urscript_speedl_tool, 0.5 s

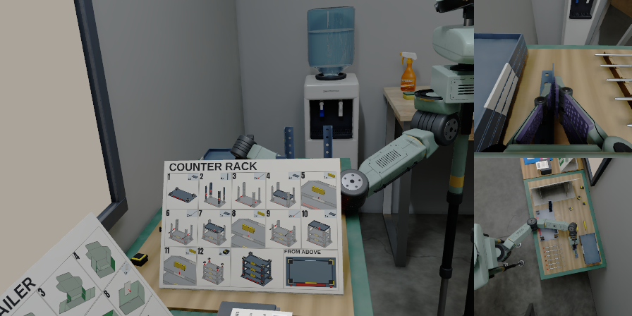R 25 586 1540, 15 57 81, 98 0 -18, 3. Base. Camera 627, -2 33 94, 100 7 0

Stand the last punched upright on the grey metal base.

speedl(in_tool([0.123, -0.034, -0.115, 0.10, -0.24, 0.08]), a=5)
rq_move(255)
set_base([0.000, 0.000, 0.000])
